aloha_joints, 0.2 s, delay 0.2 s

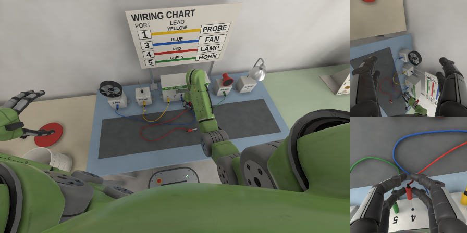R joints -3 6 26 74 129 136 51, 521 -171 48, 0 0 -100, 14 99 0, 5, tips 18 -11 147, 18 10 147, -18 12 147, -18 -12 147. L joints 63 -20 71 93 161 157 -108, 396 439 349, 70 -11 -71, 69 -15 71, 126, tips 18 74 147, 18 -74 147, -18 -74 147, -18 74 147. Torso joints 753. Base. Head -9 63. Camera 95 -8 778, 45 -7 -89, -15 -99 0
[1.095, -0.357, 1.242, 1.629, 2.807, 2.738, -1.889, 1.00, 0.018, 0.074, 0.147, 0.018, -0.074, 0.147, -0.018, -0.074, 0.147, -0.018, 0.074, 0.147, -0.061, 0.103, 0.461, 1.298, 2.254, 2.366, 0.891, 0.04, 0.018, -0.011, 0.147, 0.018, 0.010, 0.147, -0.018, 0.012, 0.147, -0.018, -0.012, 0.147, 0.753, 0.000, 0.000, 0.000, -0.149, 1.099]

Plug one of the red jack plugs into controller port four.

[1.095, -0.357, 1.242, 1.629, 2.807, 2.738, -1.889, 1.00, 0.018, 0.074, 0.147, 0.018, -0.074, 0.147, -0.018, -0.074, 0.147, -0.018, 0.074, 0.147, -0.062, 0.109, 0.459, 1.291, 2.259, 2.357, 0.871, 0.04, 0.018, -0.011, 0.146, 0.018, 0.011, 0.147, -0.018, -0.012, 0.135, -0.018, 0.010, 0.136, 0.753, 0.000, 0.000, 0.000, -0.148, 1.098]
